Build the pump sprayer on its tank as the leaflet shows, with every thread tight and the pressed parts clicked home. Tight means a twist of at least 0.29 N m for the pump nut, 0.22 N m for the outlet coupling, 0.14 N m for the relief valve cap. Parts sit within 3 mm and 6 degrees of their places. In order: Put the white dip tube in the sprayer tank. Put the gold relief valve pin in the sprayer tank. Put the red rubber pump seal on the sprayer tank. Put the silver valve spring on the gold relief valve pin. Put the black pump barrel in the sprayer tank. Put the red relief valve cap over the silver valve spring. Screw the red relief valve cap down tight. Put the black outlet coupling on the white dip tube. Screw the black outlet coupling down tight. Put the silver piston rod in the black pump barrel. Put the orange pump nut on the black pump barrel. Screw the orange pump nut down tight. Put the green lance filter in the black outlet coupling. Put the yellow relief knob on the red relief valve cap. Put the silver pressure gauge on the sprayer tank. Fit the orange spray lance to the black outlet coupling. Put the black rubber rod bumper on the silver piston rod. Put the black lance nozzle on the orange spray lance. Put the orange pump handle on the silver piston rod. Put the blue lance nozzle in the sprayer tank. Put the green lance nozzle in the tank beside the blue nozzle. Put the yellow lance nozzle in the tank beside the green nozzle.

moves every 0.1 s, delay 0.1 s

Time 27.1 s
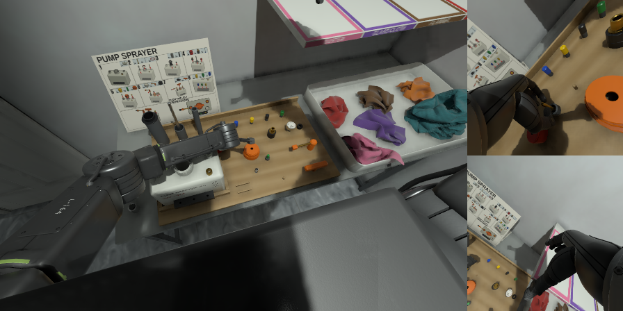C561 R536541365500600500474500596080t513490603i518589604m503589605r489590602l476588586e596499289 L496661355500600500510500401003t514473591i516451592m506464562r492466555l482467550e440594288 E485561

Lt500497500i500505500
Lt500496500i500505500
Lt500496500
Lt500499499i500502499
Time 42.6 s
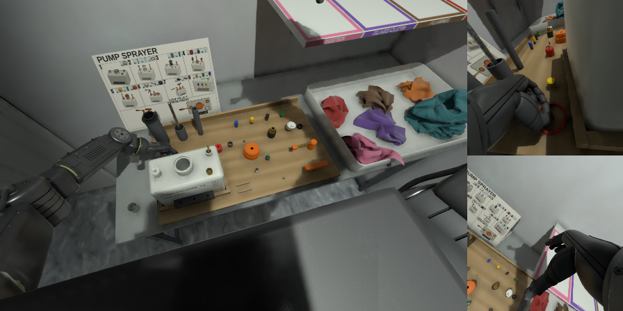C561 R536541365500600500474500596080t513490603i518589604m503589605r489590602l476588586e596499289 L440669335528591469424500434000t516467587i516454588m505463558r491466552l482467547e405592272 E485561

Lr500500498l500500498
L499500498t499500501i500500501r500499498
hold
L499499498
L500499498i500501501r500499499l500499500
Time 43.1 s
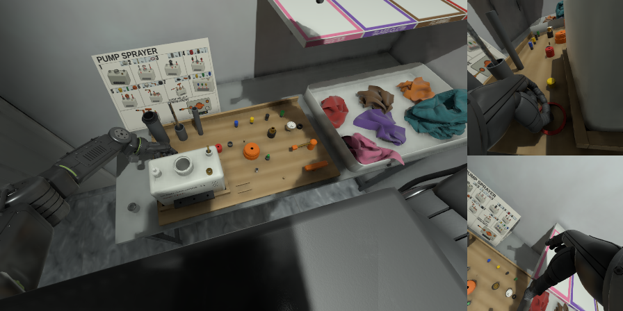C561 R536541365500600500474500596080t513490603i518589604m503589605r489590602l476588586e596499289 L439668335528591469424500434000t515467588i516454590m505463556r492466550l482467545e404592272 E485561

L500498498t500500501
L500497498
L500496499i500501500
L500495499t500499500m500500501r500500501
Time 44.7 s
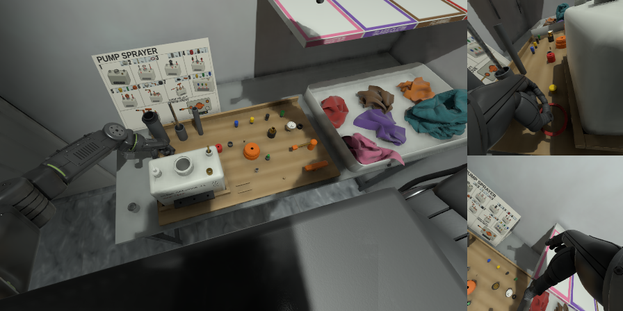C561 R536541365500600500474500596080t513490603i518589604m503589605r489590602l476588586e596499289 L439660334527591469424500435000t515467590i516454591m506463557r492465550l482467546e398587269 E485561

L504450496e478471494
L505447493
L505447491
L506447489499500500500
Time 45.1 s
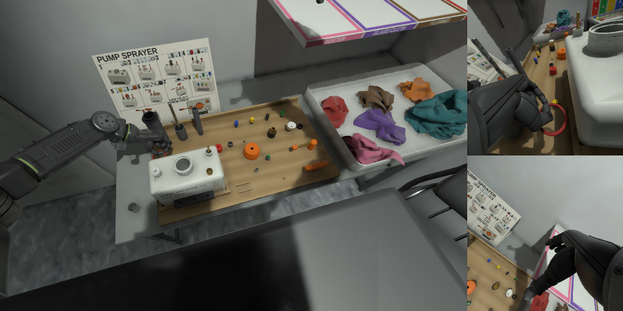C561 R536541365500600500474500596080t513490603i518589604m503589605r489590602l476588586e596499289 L441641333527591469425500434000t515467590i516454591m506463557r492465550l482467546e390577266 E485561

L506448487m500500499
L507448485
L508449485r500500499l500499499e487475491
L510449484
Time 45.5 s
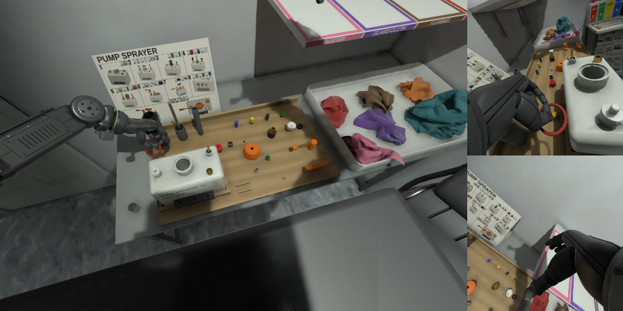C561 R536541365500600500474500596080t513490603i518589604m503589605r489590602l476588586e596499289 L443626329527591469425500434000t515467590i516454591m506463556r492465550l482467546e384568261 E485561

L511449483
L513449483499501500500
L513449483
L513449483
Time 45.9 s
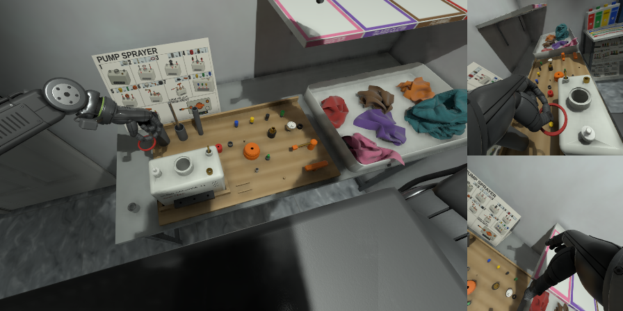C561 R536541365500600500474500596080t513490603i518589604m503589605r489590602l476588586e596499289 L447608324527591468425499434000t515467590i516454591m506463556r492465550l482466545e381560258 E485561

L513449482499500500500e496479496
L514450482e498478499
L516452482498500500500e499477501
L518453482
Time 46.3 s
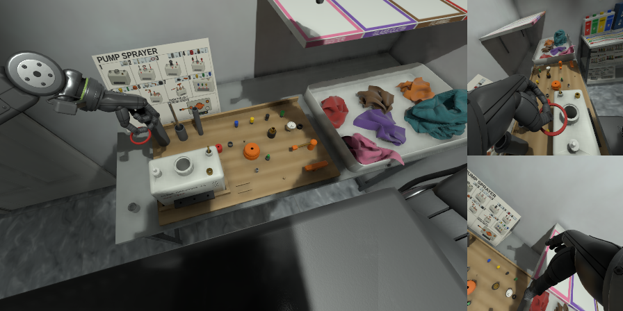C561 R536541365500600500474500596080t513490603i518589604m503589605r489590602l476588586e596499289 L452591318526591468425498434000t515467590i516454591m506463556r492465550l482466545e379553257 E485561

L520455482499501501500
L526462485499501501500
L531474489498501501500
L528500496498500501500
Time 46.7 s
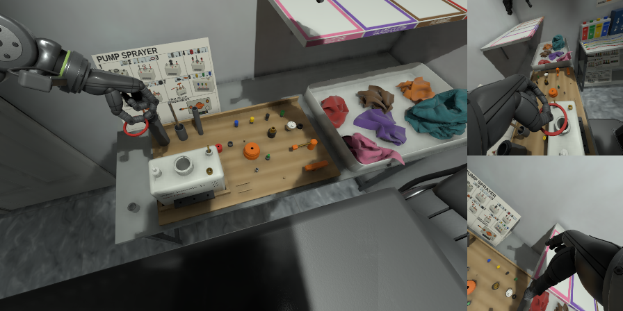C561 R536541365500600500474500596080t513490603i518589604m503589605r489590602l476588586e596499289 L459575312525591466424496435000t515467590i516454591m506463556r492465550l482466545e381546260 E485561

L521525503
L513544507
L508551507500500500500r500500501l500500501e506519510
L505552506
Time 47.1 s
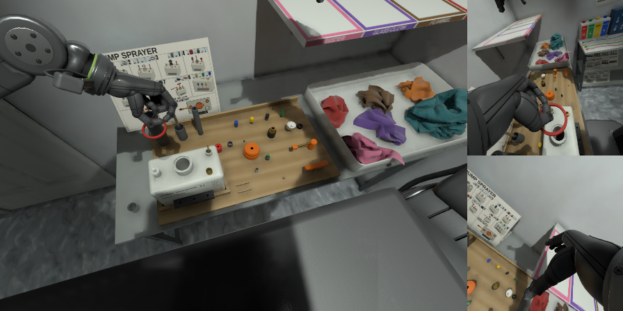C561 R536541365500600500474500596080t513490603i518589604m503589605r489590602l476588586e596499289 L466584313524590465424494435000t515467590i516454591m506463556r492465550l482466545e383551265 E485561

L503552504500500501500
L501551503r500500499
L500551502l500500499
L500551501
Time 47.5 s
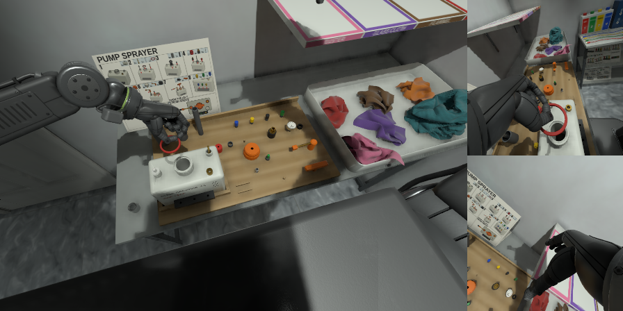C561 R536541365500600500474500596080t513490603i518589604m503589605r489590602l476588586e596499289 L467605316523590464424494435000t515467590i516454591m506463556r492465550l482466546e385559266 E485561

L500550500e506521503
L501544500
L501536500
L500523500
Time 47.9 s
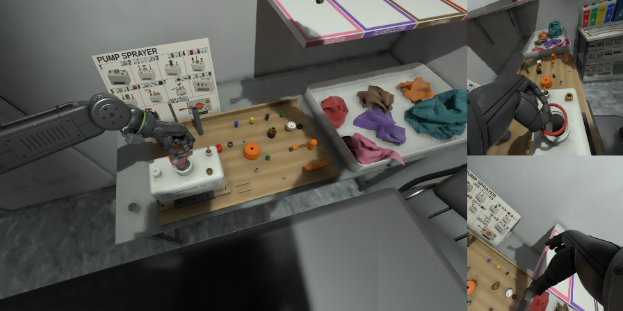C561 R536541365500600500474500596080t513490603i518589604m503589605r489590602l476588586e596499289 L468620316523590464424494435000t515467590i516454591m506463556r492465549l482466545e387566267 E485561

hold
hold
Lr500500501l501500501
hold
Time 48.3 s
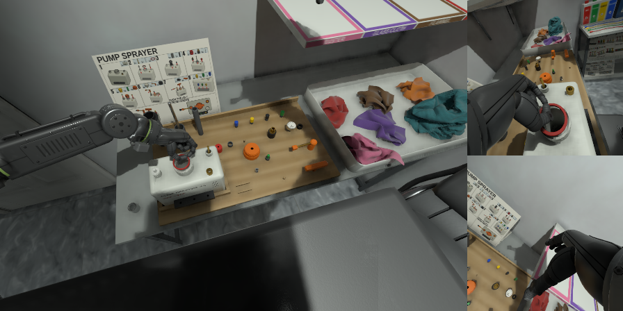C561 R536541365500600500474500596080t513490603i518589604m503589605r489590602l476588586e596499289 L468624316523591464424494435000t515467590i516454591m506463556r492465550l482466545e387567267 E485561

hold
L501500498498500499500m500500501
L501502498496500497500
L501503498495500496500
L501503498495500496500
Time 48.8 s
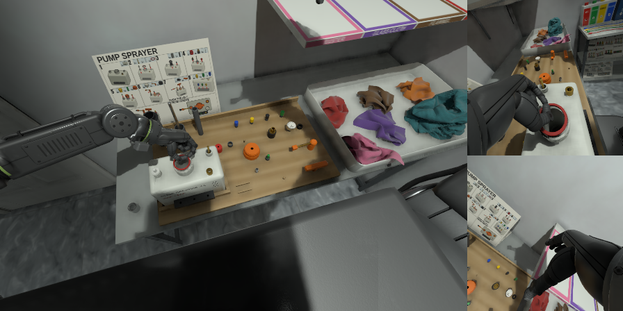C561 R536541365500600500474500596080t513490603i518589604m503589605r489590602l476588586e596499289 L468624316525589461424493435000t515467590i516454591m506464557r492465550l482466546e388568267 E485561

hold
L500500498498500499500
hold
hold
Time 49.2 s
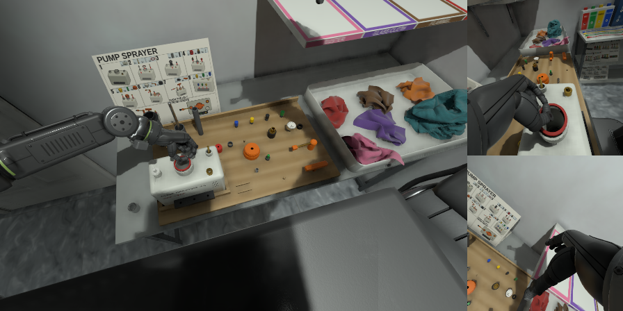C561 R536541365500600500474500596080t513490603i518589604m503589605r489590602l476588586e596499289 L468625316527587458424493436000t515467590i516454591m506464557r492465550l482466546e388570267 E485561

hold
L500500499
hold
L500501499
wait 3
L499500499500500499500
L499501499
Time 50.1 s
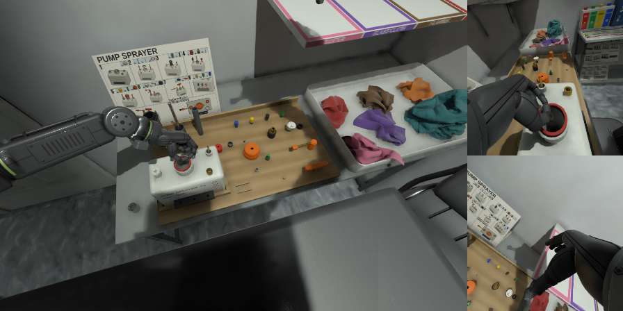C561 R536541365500600500474500596080t513490603i518589604m503589605r489590602l476588586e596499289 L468625316527587458424493436000t515467590i516454591m506464557r492465550l482466546e388570267 E485561

L499503499
L500504499
L500504499
L500502499
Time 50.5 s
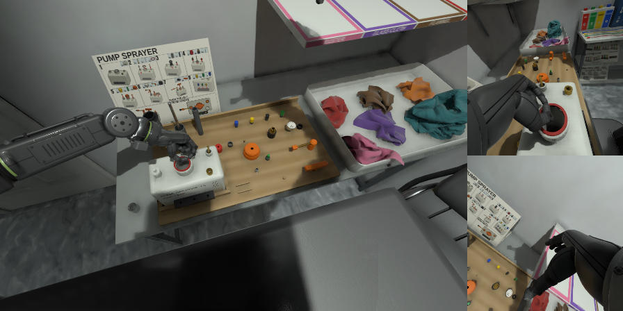C561 R536541365500600500474500596080t513490603i518589604m503589605r489590602l476588586e596499289 L468626316528586458424493436000t515467590i516455591m506464557r492465550l482466546e388571267 E485561

hold
hold
Li500501500
Lt500499500i500501500
Lt500501500i500499500
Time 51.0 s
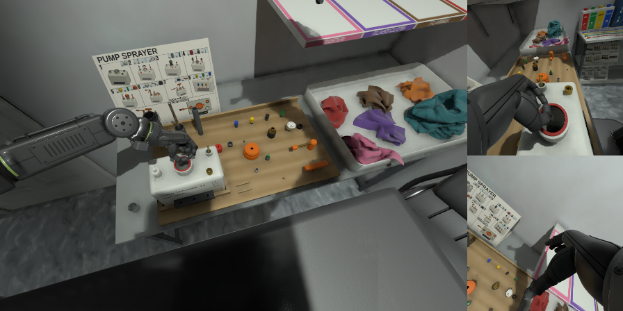C561 R536541366500600500474500596080t513490603i518589604m503589605r489590602l476588586e596499290 L468626316528586458424494436000t515467590i516455590m506464557r492465550l482466546e388571267 E485561

Lt500502500i500498500
Lt500503500i500497500
Lt500503500i499496501
Lt500504500i499494501
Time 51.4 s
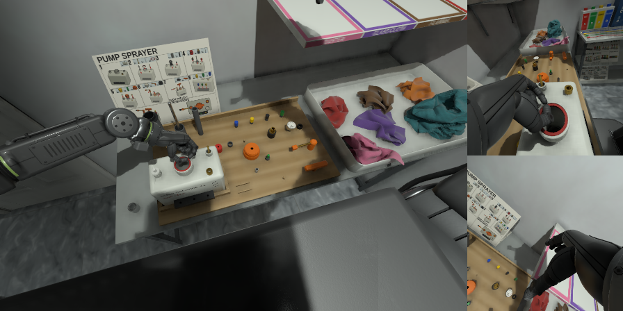C561 R536541365500600500474500596080t513490603i518589604m503589605r489590602l476588586e596499289 L468627316528586458424493436000t515470590i516454589m506463557r492465550l482466546e388571267 E485561

Li499494502
Li499494502
hold
L500498499i499496502
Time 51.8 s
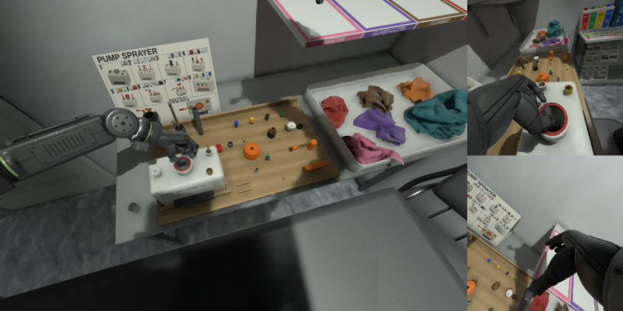C561 R536541365500600500474500596080t513490603i518589604m503589605r489590602l476588586e596499289 L468627316528586458424493436004t515473590i515448591m506463557r492465550l482466546e388571267 E485561

L501489499i500499500m500500502r500500502l500500501
L505478499502500501500t500501500i500501500m500500503l500501502
L517472500505501503500m500500504r500500502l500501503
L530472502508502505500t500501501r500500502l500501502e510481521
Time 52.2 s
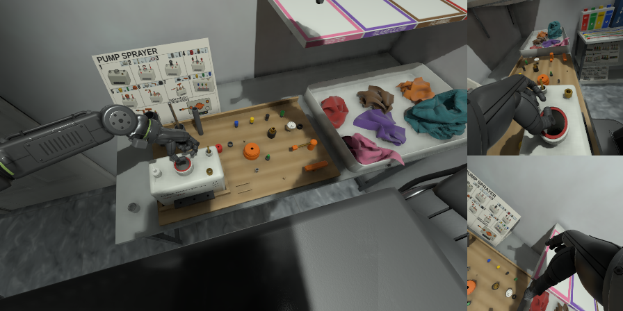C561 R536541365500600500474500596080t513490603i518589604m503589605r489590602l476588586e596499289 L471620316526588461424494436005t515473590i515447591m506464561r492465553l482467548e388568268 E485561

L537480503509502505500l500501502e515482526
L535489503508502505500m500500501r500500502l500500501e516487524
L523495502505501503500i500500501l500500501
L511498500r500501501
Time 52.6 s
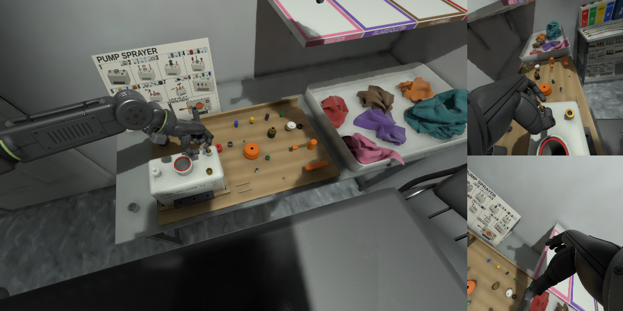C561 R536541365500600500474500596080t513490603i518589604m503589605r489590602l476588586e596499289 L481616318520592468423495437006t515474591i515448591m506464562r492465554l482467549e393563276 E485561

hold
Lr500501501
hold
hold
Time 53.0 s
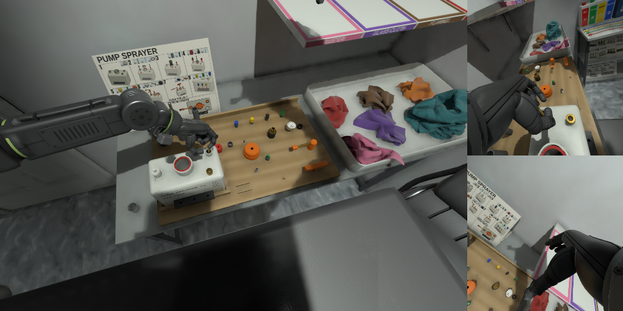C561 R536541365500600500474500596080t513490603i518589604m503589605r489590602l476588586e596499289 L482616318520593468423495437006t515474591i515447592m506464562r492466555l482467550e393563277 E485561

hold
Li500499501m500500501
Lt500506507i499491508m499499510
Lt500519513i500478513m498488529
Lt500528513i504469511m499468540
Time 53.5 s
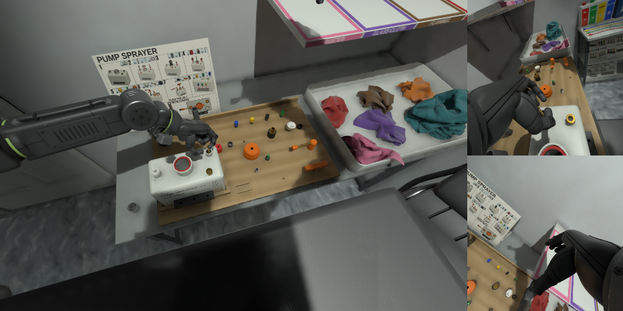C561 R536541365500600500474500596080t513490603i518589604m503589605r489590602l476588586e596499289 L482616318520593468423495437011t515477595i514442597m505464568r492466556l482467550e393563276 E485561

Lt499527506i504475504m500451532
Lt498519500i505488500m501462516
Lt498511498i503495499m501475502
Lm501489499
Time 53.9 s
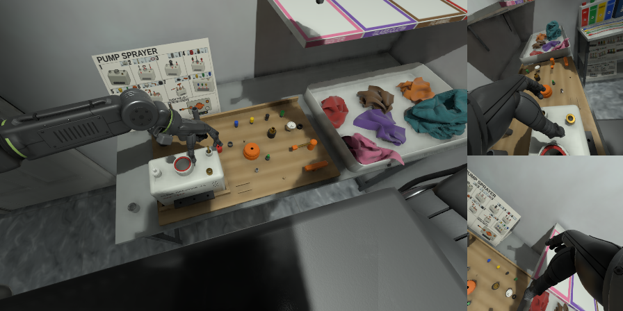C561 R536541365500600500474500596080t513490603i518589604m503589605r489590602l476588586e596499289 L482616318520593468423495437078t513507604i519415606m505418606r492466556l482467550e393563276 E485561

hold
hold
hold
L515503501504501502500t500490501i500505500m500506500
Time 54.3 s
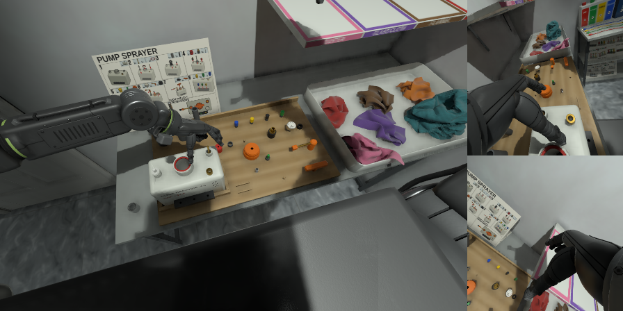C561 R536541365500600500474500596080t513490603i518589604m503589605r489590602l476588586e596499289 L482616318520593468423495437081t512511603i520413605m505410605r492466556l482467550e393563276 E485561

L532508502507501504500t500484501i500511500m500511500
L549515504510502506500t500485501i500510500m500512500
L558522505512502507500t500487500i500506499m500512500
L561530506513503507500t500487500i500507499m500512500
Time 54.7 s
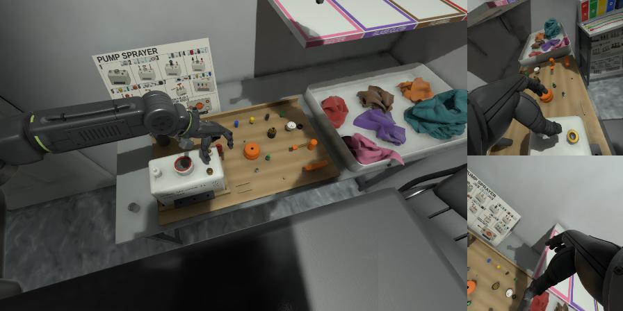C561 R536541365500600500474500596080t513490603i518589604m503589605r489590602l476588586e596499289 L498622320512597479421496438056t513493604i520424606m505425605r492466556l482467550e404565286 E485561

L559537506513503507500t500487500i500511500m500512500
L554544506513502506500t500488500i500511500m500512500
L547549505512502506500t500491500i500512500m500512500e553532512
L538554504511501505500t500498500i500510500m500505500e548534505
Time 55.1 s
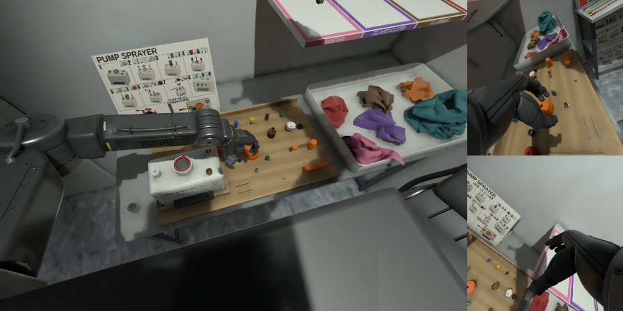C561 R536541365500600500474500596080t513490603i518589604m503589605r489590602l476588586e596499289 L514636323505599490420498440030t512480605i520437606m505438605r492466556l482467550e423574293 E485561

L530556503509501504500t500498500i500506500m500505500e542534499
L519551501507501503500i500502499
L510541499505501502500t501488497i499505498m500507498r500500498l500500499
L503525498t500499500i500502500m500501500r499500500l501500500
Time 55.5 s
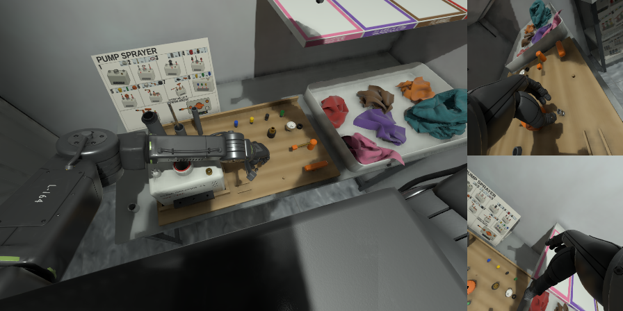C561 R536541365500600500474500596080t513490603i518589604m503589605r489590602l476588586e595499289 L522655324500600499419499442017t513474603i519445604m505445605r492466555l482467549e435584293 E485561

Lt501490497i500506499m500505498r500500499l500500499
L499503499t500504501i501499501m500499501r500500501l500500501
Lt500504501
hold
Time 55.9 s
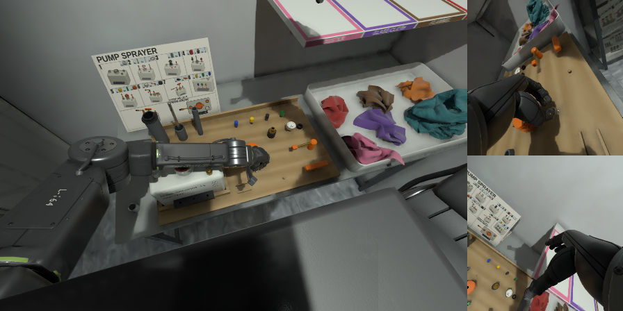C561 R536541365500600500474500596080t513490603i518589604m503589605r489590602l476588586e596499289 L523657325500600499419499442018t513476604i520445605m505445605r492466555l482467550e436587292 E485561

hold
Li500499500
hold
L499498498
hold
L499498499
L499499499
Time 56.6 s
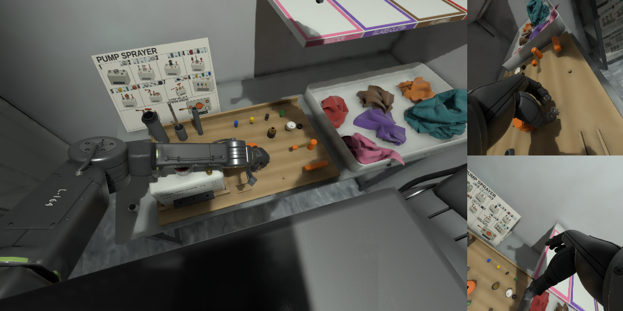C561 R536541365500600500474500596080t513490603i518589604m503589605r489590602l476588586e596499289 L523656324500600500419500442021t513478604i520444605m505444605r492466556l482467550e436586292 E485561

hold
hold
L499506500501500500500
L499512500
L499515500501499500500
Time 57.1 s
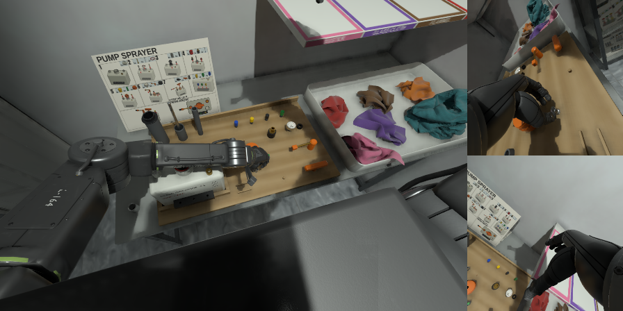C561 R536541365500600500474500596080t513490603i518589604m503589605r489590602l476588586e596499289 L522658325500600500419500442021t513478604i520444605m505444605r492466556l482467550e436588291 E485561

L499513500
L499509499
hold
hold
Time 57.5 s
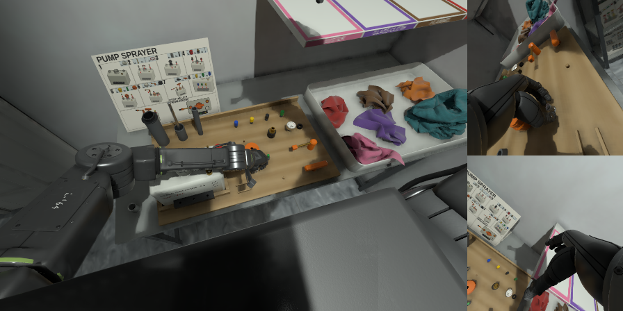C561 R536541365500600500474500596080t513490603i518589604m503589605r489590602l476588586e596499289 L522662325500600500419500441021t513478604i520444605m505444605r492466556l482467550e437590290 E485561

hold
Lt500497500i500503500m500503500
Lt500495500i500505500m500505500
Lt500495500m500505500
Lt500495500i500505500m500505500
Lt500496500i500505500m500505500
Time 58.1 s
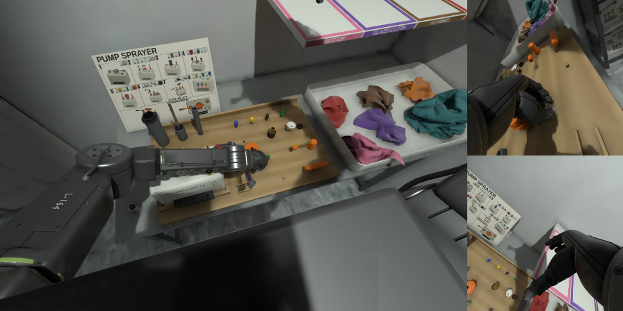C561 R536541365500600500474500596080t513490603i518589604m503589605r489590602l476588586e596499289 L522662325500600500419500441012t513473605i520448605m505449605r492466556l482467550e437590290 E485561

Lt500496500i500505500m500505500
Li500506500m500506500
Lt500497499i499501499m500502499
Lt500493498i499502499m500502498r500500498l500500498
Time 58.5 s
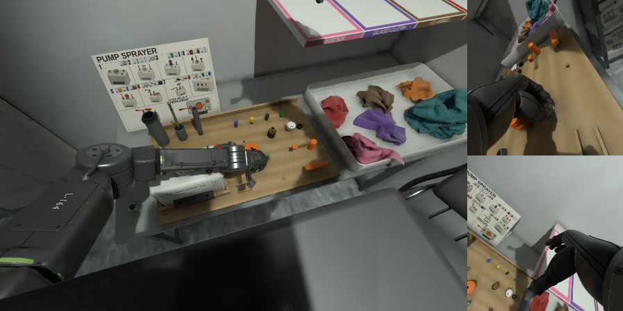C561 R536541365500600500474500596080t513490603i518589604m503589605r489590602l476588586e596499289 L522662325500600501419500441006t513472605i521453606m505453606r492466556l482467550e437590290 E485561

Lt500492497
L499498499t500491497i499504499m500504498r500500497l501500498
L500494499t500493498l501500498
L500489499
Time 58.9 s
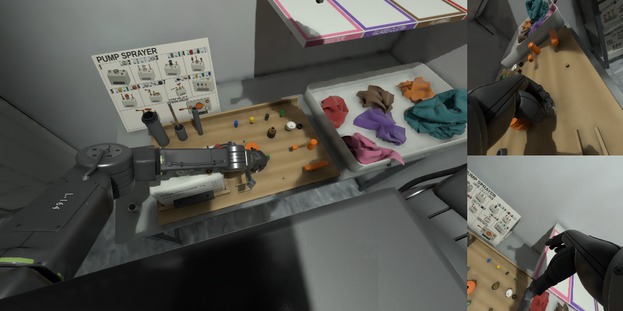C561 R536541365500600500474500596080t513490603i518589604m503589605r489590602l476588586e596499289 L522662325500600500419500441005t513470604i520452606m506453605r492466553l482467548e437590290 E485561

L500484499r500500498l500500498
L500482499
L500487499
L500493498
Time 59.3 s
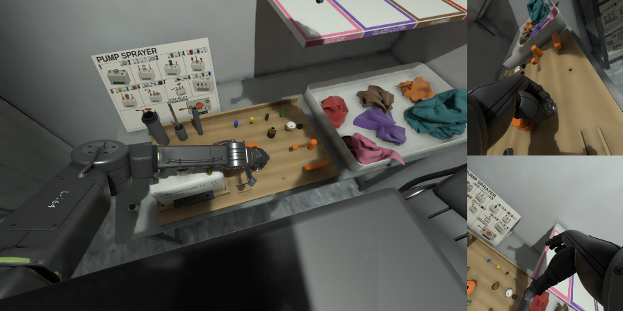C561 R536541365500600500474500596080t513490603i518589604m503589605r489590602l476588586e596499289 L522657325500600501419500441005t513470605i520452606m506453605r492466551l482467546e436587291 E485561

Lr500499499l500499499
hold
hold
L495489498e495490504
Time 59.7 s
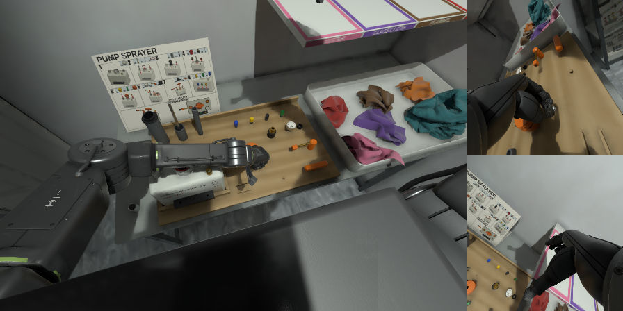C561 R536541365500600500474500596080t513490603i518589604m503589605r489590602l476588586e596499289 L523656325500600501419500441005t513470605i520452606m506453605r492466550l482466545e435587291 E485561

L490478498
L480465498
L472458498
L465454499
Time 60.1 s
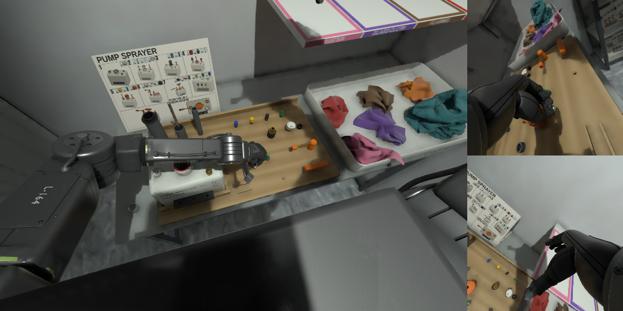C561 R536541365500600500474500596080t513490603i518589604m503589605r489590602l476588586e596499289 L515644325500600501419500441005t513470605i520452606m506453605r492466550l482466545e428581293 E485561

L461452499
L458452500499501500500e459460496
L457452500
L457454500
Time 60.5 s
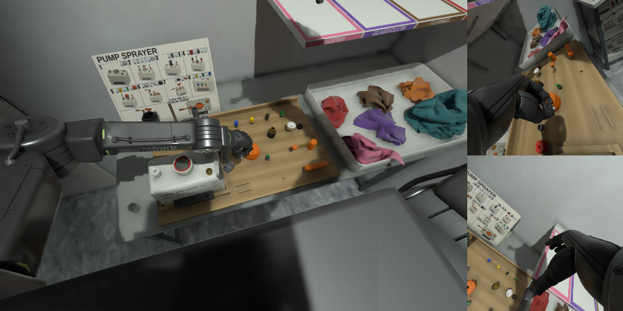C561 R536541365500600500474500596080t513490603i518589604m503589605r489590602l476588586e596499289 L503630325500600501419501441005t513471605i520452606m506453605r492466550l482466545e414568291 E485561

L456456499
L455460499
L456466500
L465480500
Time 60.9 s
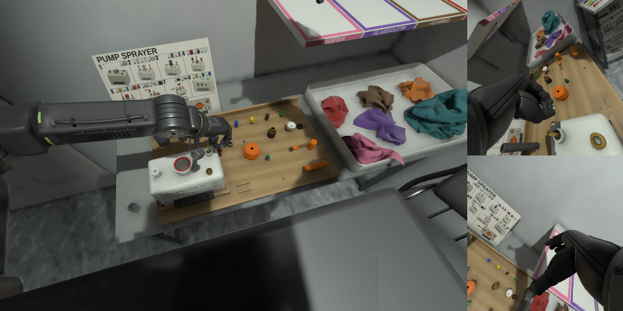C561 R536541365500600500474500596080t513490603i518589604m503589605r489590602l476588586e596499289 L486614325500600501419501441005t513471605i520452606m506453605r492466550l482466545e400557284 E485561

L475493499
L486501499
hold
hold
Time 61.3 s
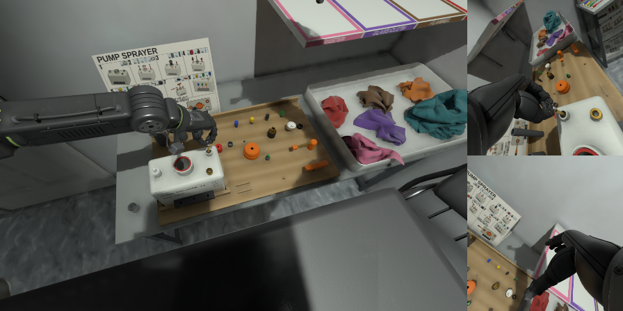C561 R536541365500600500474500596080t513490603i518589604m503589605r489590602l476588586e596499289 L482614325500600500419500441005t513471605i520452606m506453605r492466550l482466545e396555281 E485561

hold
L500499498
hold
L499500497501500498500
L499501497501500497500
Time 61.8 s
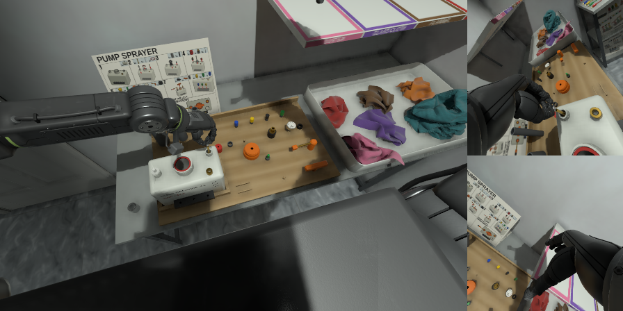C561 R536541365500600500474500596080t513490603i518589604m503589605r489590602l476588586e596499289 L481614325501600500419501441005t513471605i520452606m506453605r492466550l482466545e396555280 E485561

L499503497501500497500
L500505498501500498500
L500509498e500502500
L500512498e500504500
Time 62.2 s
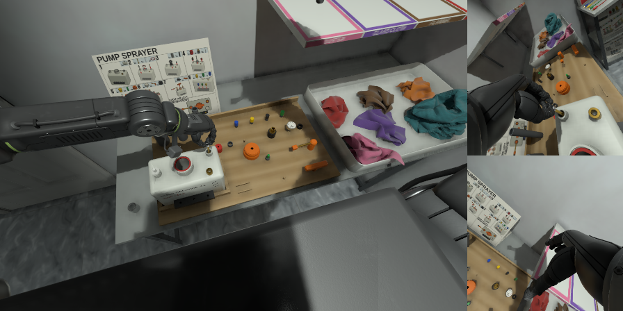C561 R536541365500600500474500596080t513490603i518589604m503589605r489590602l476588586e596499289 L482616325503600501419503441005t513471605i520452606m506453605r492466550l482466545e395557279 E485561

L499515498
L499519498
L499520498
L500518498
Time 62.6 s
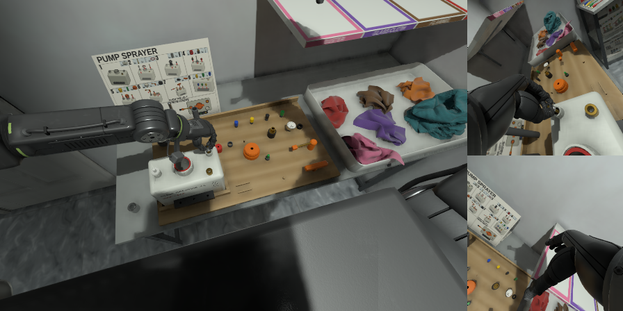C561 R536541365500600500474500596080t513490603i518589604m503589605r489590602l476588586e596499289 L481622324503600501419503442005t513471605i520452606m506453605r492466550l482466545e395560279 E485561

L500512498
hold
hold
L500500498
